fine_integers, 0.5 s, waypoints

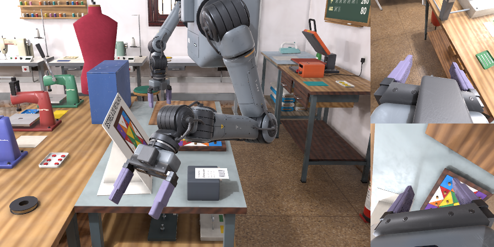R 170 -485 996, 0 0 -100, -89 -46 0, 94. L 306 563 1096, 49 59 -64, 77 -64 0, 94. Base. Camera 293 1172 1489, -14 -93 -34, -99 15 0
17039,-48485,99612,-26817,16355,12,9400,30603,56308,109560,-23218,-10861,-10840,9400,0,0,0

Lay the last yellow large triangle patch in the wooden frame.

done
